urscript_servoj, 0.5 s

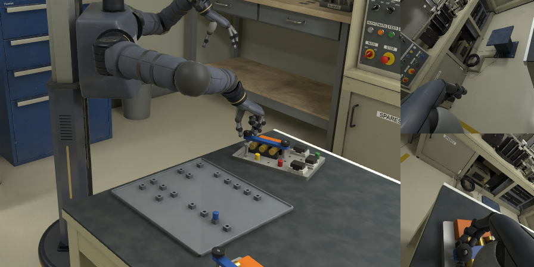R joints 95 48 -112 120 50 -52 64, 501 -130 73, -1 -1 -100, 91 40 -1, 35, tips 14 20 124, 25 70 125, 6 70 125, -10 40 58, -22 41 52. L joints 50 68 -19 135 71 -101 50, 423 293 256, 0 0 -100, -100 0 0, 96, tips 15 12 123, 21 -106 124, 4 -106 125, -12 -107 122, -28 -104 102. Torso joints 560. Base. Camera 274 -1794 802, 4 91 -41, 100 -3 3
servoj([1.6570, 0.8402, -1.9498, 2.0927, 0.8660, -0.9127, 1.1253]) # right
rq_move(163) # right
set_thumb([0.014, 0.020, 0.124]) # right
set_index([0.025, 0.070, 0.125]) # right
set_middle([0.006, 0.070, 0.125]) # right
set_ring([-0.010, 0.040, 0.058]) # right
set_little([-0.022, 0.041, 0.052]) # right
servoj([0.8639, 1.1873, -0.3367, 2.3624, 1.2353, -1.7651, 0.8659]) # left
rq_move(0) # left
set_thumb([0.015, 0.012, 0.123]) # left
set_index([0.021, -0.106, 0.124]) # left
set_middle([0.004, -0.106, 0.125]) # left
set_ring([-0.012, -0.107, 0.122]) # left
set_little([-0.028, -0.104, 0.102]) # left
set_torso([0.560])
set_base([0.000, 0.000, 0.0000])

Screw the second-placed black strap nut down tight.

servoj([1.7588, 0.8631, -2.0637, 2.0229, 1.1277, -0.6416, 0.6586]) # right
rq_move(159) # right
set_thumb([0.014, 0.021, 0.124]) # right
set_index([0.024, 0.072, 0.125]) # right
set_middle([0.007, 0.072, 0.126]) # right
set_ring([-0.010, 0.040, 0.064]) # right
set_little([-0.021, 0.039, 0.059]) # right
servoj([0.8745, 1.1832, -0.3377, 2.3597, 1.2391, -1.7738, 0.8651]) # left
set_torso([0.558])
set_base([0.000, 0.000, 0.0001])
